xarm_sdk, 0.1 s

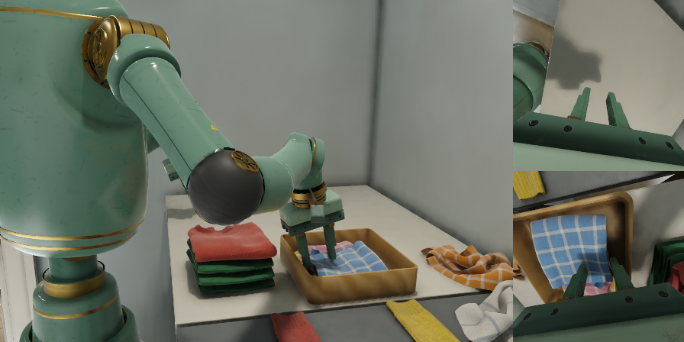R 363 -375 848, 22 -3 -97, -92 33 -22, 42. L 360 92 862, 35 -2 -94, 89 -30 34, 30. Base. Camera -233 -977 1222, 58 78 -24, 81 -59 1
right.set_servo_cartesian([362.6, -375.4, 847.7, -167.2, 2.6, -108.9])
right.set_gripper_position(328)
left.set_servo_cartesian([359.8, 92.3, 862.1, 160.0, -5.2, 73.4])
left.set_gripper_position(235)
base.move(0.0, 0.0, 0.0)

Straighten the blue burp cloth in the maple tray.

right.set_servo_cartesian([362.5, -374.8, 859.4, -170.4, 2.4, -110.1])
left.set_servo_cartesian([360.0, 92.5, 862.0, 160.0, -5.2, 73.4])
base.move(0.1, 0.1, 0.0)
